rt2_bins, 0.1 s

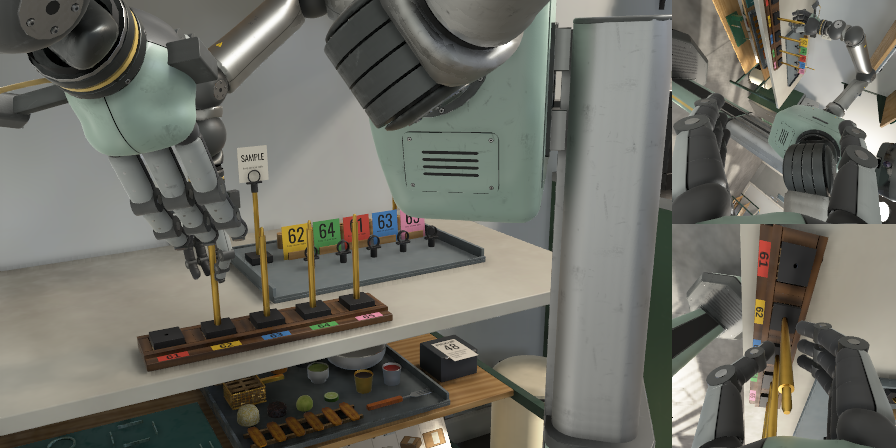R 500 -167 137, 0 0 -100, 83 -55 0, 25, tips 0 -20 145, 23 23 147, 0 23 146, -23 22 146. L 206 367 450, 11 -88 -47, 24 -44 87, 126, tips 0 76 145, 23 -74 147, 0 -74 147, -23 -74 147. Base. Camera -65 843 527, 31 -91 -27, -95 -31 -3

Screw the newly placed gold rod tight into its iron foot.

0 128 128 128 128 128 128 211 128 132 128 128 128 128 128 126 128 128 128 128 128 128 128 128 128 128 0 128 128 128 128 128 128 128 128 128 128 128 128 128 128 128
